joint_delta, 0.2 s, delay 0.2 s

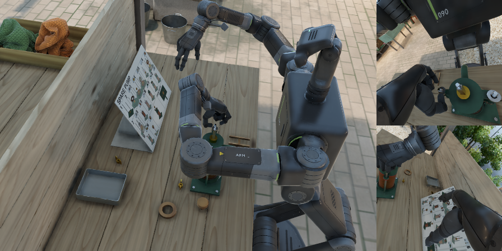R joints 87 71 -62 100 112 -76 -28, 450 -304 1105, 4 7 -100, 53 85 9, 96, tips 15 -12 123, 24 103 125, 7 106 125, -10 40 66, -21 39 60. L joints 89 7 -83 90 122 -89 -64, 303 -66 997, -4 13 -99, 87 49 3, 17, tips 17 -25 106, 17 -69 108, 6 -43 74, -10 -41 65, -22 -40 59. Torso joints 294. Base. Camera 318 943 2000, 6 -70 -71, -99 -15 6

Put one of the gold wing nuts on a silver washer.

R499500499500500501499500t500500500i499502499m500500500r500500499l500500499 L525500509498525490508501t500500500i500500500m500500500r500501501l501500501 T501
